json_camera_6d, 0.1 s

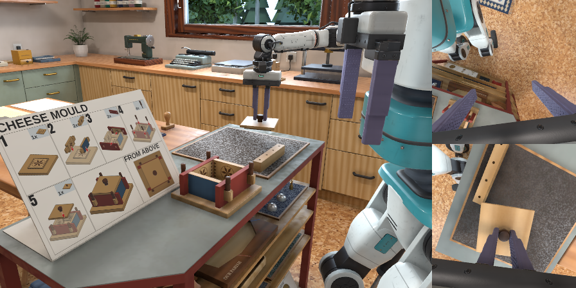R 162 -99 1274, 0 94 34, -96 -10 26, 25. L 227 -35 559, -1 94 34, -8 34 -94, 128. Base. Camera 462, 0 -94 -34
{"right": {"position": [0.162, -0.099, 1.274], "rotation": [-0.282, 0.329, -0.901, -0.959, -0.098, 0.264], "gripper": 0.025}, "left": {"position": [0.227, -0.035, 0.559], "rotation": [0.997, 0.032, -0.073, -0.080, 0.340, -0.937], "gripper": 0.128}, "base": [0.000, 0.000, 0.000]}

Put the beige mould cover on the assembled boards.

{"right": {"position": [0.160, -0.105, 1.269], "rotation": [-0.286, 0.328, -0.900, -0.958, -0.100, 0.268], "gripper": 0.000}, "left": {"position": [0.227, -0.035, 0.559], "rotation": [0.997, 0.032, -0.073, -0.080, 0.341, -0.937], "gripper": 0.128}, "base": [0.000, 0.000, 0.000]}
